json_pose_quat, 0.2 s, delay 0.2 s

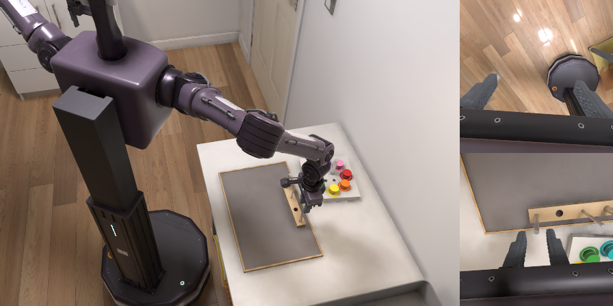R 102 -612 131, 0 0 -100, 83 56 0, 28. L 437 421 343, 0 0 -100, 0 -100 0, 110. Base. Camera -688 -643 1302, 59 23 -77, 38 -92 2
{"right": {"position": [0.102, -0.612, 0.131], "rotation": [0.000, -0.469, -0.883, 0.000], "gripper": 0.028}, "left": {"position": [0.437, 0.421, 0.343], "rotation": [0.000, -1.000, 0.000, 0.001], "gripper": 0.110}, "base": [0.000, 0.000, 0.000]}

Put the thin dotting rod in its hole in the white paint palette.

{"right": {"position": [0.100, -0.611, 0.106], "gripper": 0.000}, "left": {"position": [0.436, 0.422, 0.342], "rotation": [0.000, -1.000, 0.000, 0.000]}}
